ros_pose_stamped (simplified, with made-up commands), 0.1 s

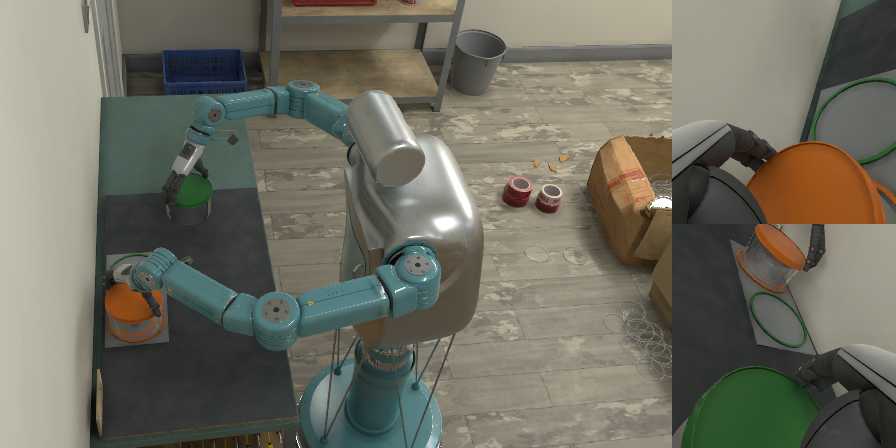R 519 -341 86, 1 1 -100, 71 71 1, 96, tips 15 -26 116, 22 116 119, 4 114 121. L 664 30 89, 0 -2 -100, -71 71 -2, 96, tips 16 25 117, 21 -116 119, 4 -115 120. Base. Camera 567 1257 1515, -20 -69 -69, -98 19 10
right_pose: {position: {x: 0.5191, y: -0.3406, z: 0.0856}, orientation: {x: 0.383, y: 0.924, z: 0.005, w: 0.003}}
right_gripper: {position: 0.0960}
right_thumb: {thumb_x: 0.0149, thumb_y: -0.0256, thumb_z: 0.1164}
right_index: {index_x: 0.0217, index_y: 0.1155, index_z: 0.1190}
right_middle: {middle_x: 0.0042, middle_y: 0.1142, middle_z: 0.1213}
left_pose: {position: {x: 0.6640, y: 0.0304, z: 0.0894}, orientation: {x: 0.383, y: -0.924, z: 0.011, w: 0.003}}
left_gripper: {position: 0.0960}
left_thumb: {thumb_x: 0.0163, thumb_y: 0.0247, thumb_z: 0.1166}
left_index: {index_x: 0.0210, index_y: -0.1163, index_z: 0.1187}
left_middle: {middle_x: 0.0042, middle_y: -0.1154, middle_z: 0.1203}
base: {forward: 0.0000, left: 0.0000, turn_left: 0.000}

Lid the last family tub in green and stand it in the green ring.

right_pose: {position: {x: 0.5190, y: -0.3407, z: 0.0802}, orientation: {x: 0.383, y: 0.924, z: 0.003, w: 0.001}}
right_thumb: {thumb_x: 0.0149, thumb_y: -0.0097, thumb_z: 0.1224}
right_index: {index_x: 0.0198, index_y: 0.0966, index_z: 0.1251}
right_middle: {middle_x: 0.0052, middle_y: 0.1043, middle_z: 0.1234}
left_pose: {position: {x: 0.6641, y: 0.0302, z: 0.0890}, orientation: {x: 0.383, y: -0.924, z: 0.011, w: 0.003}}
left_thumb: {thumb_x: 0.0143, thumb_y: 0.0087, thumb_z: 0.1216}
left_index: {index_x: 0.0186, index_y: -0.0942, index_z: 0.1256}
left_middle: {middle_x: 0.0060, middle_y: -0.1046, middle_z: 0.1223}
base: {forward: 0.0000, left: -0.0002, turn_left: 0.000}
